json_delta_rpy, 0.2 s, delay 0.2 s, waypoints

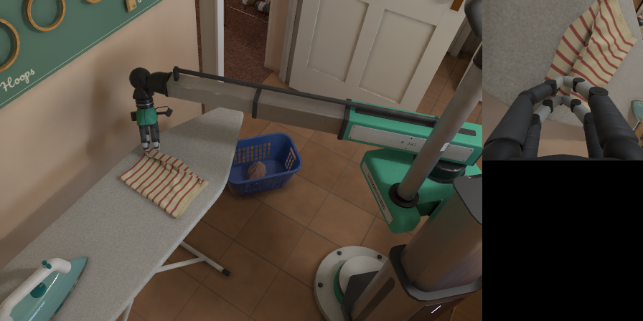R 370 910 926, -47 0 -88, -88 12 46, 0, tips 19 -4 147, 18 6 148, -18 5 148, -18 -8 149. Camera -599 818 2054, 60 -15 -79, -20 -98 3

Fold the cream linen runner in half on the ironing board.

{"arm": {"position": {"x": 19.3, "y": -9.9, "z": -7.0}, "rotation": {"roll": 0.1, "pitch": -3.6, "yaw": 1.4}, "thumb": {"thumb_x": 0.0, "thumb_y": 8.5, "thumb_z": -4.6}, "index": {"index_x": 0.0, "index_y": -13.2, "index_z": -6.2}, "middle": {"middle_x": 0.0, "middle_y": -15.6, "middle_z": -7.6}, "ring": {"ring_x": 0.0, "ring_y": 15.9, "ring_z": -7.6}}}
